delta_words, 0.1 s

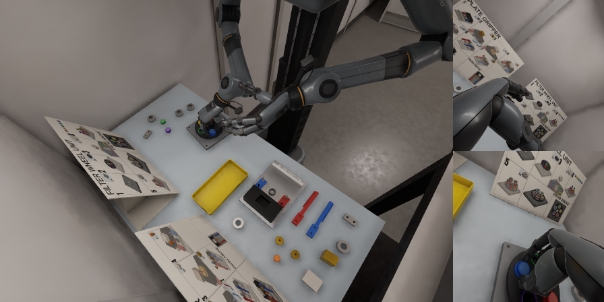R -112 712 546, -2 100 -1, -96 -2 -28, 12, tips 16 26 124, 25 64 125, 6 45 63, -14 43 56. L -4 412 392, -91 9 40, 36 -29 89, 96, tips 17 13 122, 29 -106 123, 6 -107 125, -18 -107 121. Camera 1643, -6 85 52, 100 6 0

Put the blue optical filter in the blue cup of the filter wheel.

R down 2 tipaway 0 open 3t500499500i500501500m500500500r500500500 L right 0
